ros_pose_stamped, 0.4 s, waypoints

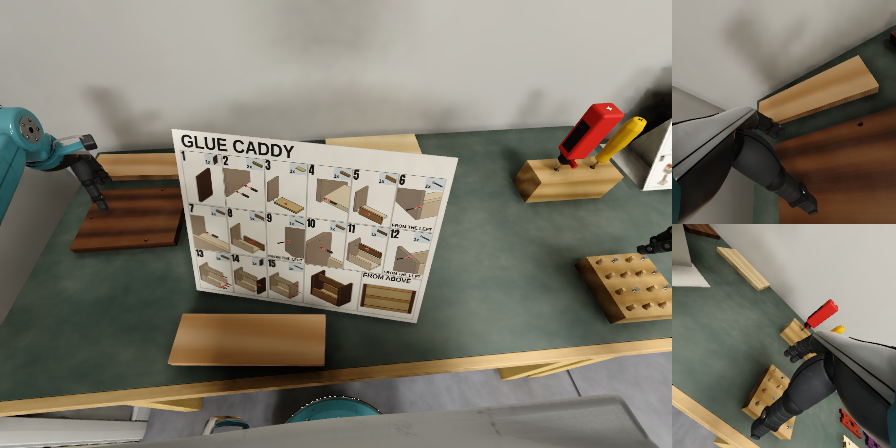R 271 -506 954, 0 0 -100, 100 0 0, 96, tips 15 -12 123, 21 106 124, 4 106 125. L 617 470 854, -17 -8 -98, -89 -40 19, 96, tips 16 12 123, 21 -104 125, 4 -106 125. Base. Head -5 55. Camera 144 -7 1343, 57 -5 -82, -9 -100 0
right_pose: {position: {x: 0.2707, y: -0.5063, z: 0.9536}, orientation: {x: 0.707, y: 0.707, z: 0.000, w: 0.000}}
right_gripper: {position: 0.0960}
right_thumb: {thumb_x: 0.0150, thumb_y: -0.0119, thumb_z: 0.1231}
right_index: {index_x: 0.0212, index_y: 0.1056, index_z: 0.1243}
right_middle: {middle_x: 0.0040, middle_y: 0.1062, middle_z: 0.1253}
left_pose: {position: {x: 0.6172, y: 0.4703, z: 0.8540}, orientation: {x: 0.836, y: -0.540, z: -0.051, w: 0.083}}
left_gripper: {position: 0.0960}
left_thumb: {thumb_x: 0.0156, thumb_y: 0.0118, thumb_z: 0.1232}
left_index: {index_x: 0.0211, index_y: -0.1039, index_z: 0.1248}
left_middle: {middle_x: 0.0041, middle_y: -0.1063, middle_z: 0.1255}
base: {forward: 0.0000, left: 0.0000, turn_left: 0.000}
head: {pan: -0.086, tilt: 0.959}

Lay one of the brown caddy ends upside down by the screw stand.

right_pose: {position: {x: 0.2703, y: -0.5061, z: 0.9538}, orientation: {x: 0.707, y: 0.707, z: 0.000, w: 0.000}}
left_pose: {position: {x: 0.6190, y: 0.4718, z: 0.8404}, orientation: {x: 0.839, y: -0.535, z: -0.051, w: 0.082}}
left_thumb: {thumb_x: 0.0157, thumb_y: 0.0119, thumb_z: 0.1232}
left_index: {index_x: 0.0212, index_y: -0.1062, index_z: 0.1238}
left_middle: {middle_x: 0.0040, middle_y: -0.1065, middle_z: 0.1254}
base: {forward: 0.0000, left: 0.0001, turn_left: 0.000}
head: {pan: -0.084, tilt: 0.959}
